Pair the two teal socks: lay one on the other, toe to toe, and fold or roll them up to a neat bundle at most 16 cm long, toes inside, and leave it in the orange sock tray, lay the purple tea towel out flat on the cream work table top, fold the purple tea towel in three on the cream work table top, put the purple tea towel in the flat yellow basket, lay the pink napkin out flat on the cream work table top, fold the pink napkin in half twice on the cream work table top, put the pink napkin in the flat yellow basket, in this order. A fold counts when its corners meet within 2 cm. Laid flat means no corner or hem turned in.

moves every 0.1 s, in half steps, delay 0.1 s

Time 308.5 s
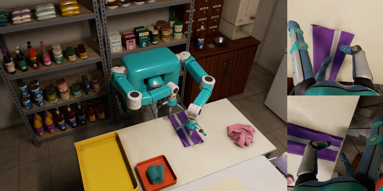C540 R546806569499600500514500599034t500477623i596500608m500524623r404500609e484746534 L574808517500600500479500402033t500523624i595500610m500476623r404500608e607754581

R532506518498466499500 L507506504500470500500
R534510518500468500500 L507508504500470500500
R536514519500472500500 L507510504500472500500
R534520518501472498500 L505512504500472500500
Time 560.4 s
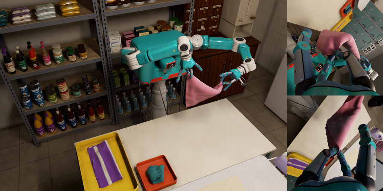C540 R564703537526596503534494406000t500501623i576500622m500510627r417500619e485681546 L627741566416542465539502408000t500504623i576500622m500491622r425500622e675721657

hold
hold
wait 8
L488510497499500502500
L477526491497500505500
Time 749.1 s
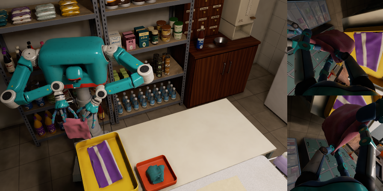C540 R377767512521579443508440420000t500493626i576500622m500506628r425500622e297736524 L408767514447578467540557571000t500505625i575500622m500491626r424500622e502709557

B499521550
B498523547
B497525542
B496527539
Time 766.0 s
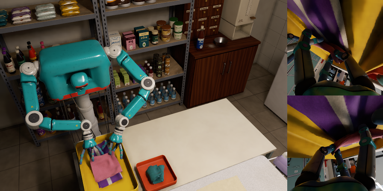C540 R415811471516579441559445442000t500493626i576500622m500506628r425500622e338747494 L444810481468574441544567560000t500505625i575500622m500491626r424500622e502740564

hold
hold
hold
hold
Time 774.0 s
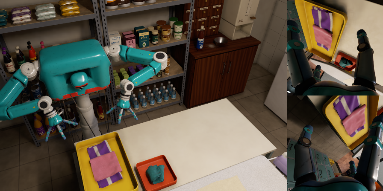C540 R375770487534590471543458420126t500427623i596500608m500573623r404500608e286730492 L460770517480590460510542590126t500573624i596500609m500427623r404500608e524708586

hold
R500496500 L500496500
hold
hold
hold
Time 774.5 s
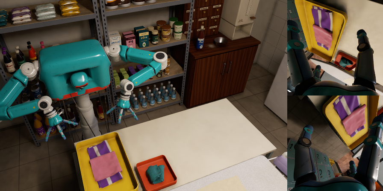C540 R375770487534590471543458420126t500427623i596500608m500573623r404500608e286730491 L460770517481589460510543590126t500573624i596500609m500427623r404500608e524708586

hold
hold
hold
hold
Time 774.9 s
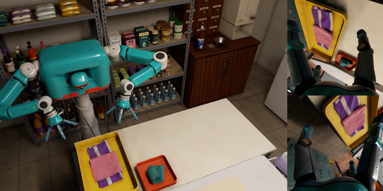C540 R375770487534590471543458420126t500427623i596500608m500573623r404500608e286730491 L460770517481589460510543590126t500573624i596500609m500427623r404500608e524708586

hold
hold
hold
hold
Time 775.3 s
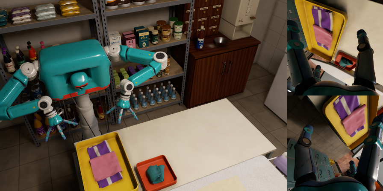C540 R375770487534590471543458420126t500427623i596500608m500573623r404500608e286730491 L460770517481589460510543590126t500573624i596500609m500427623r404500608e524708586

done
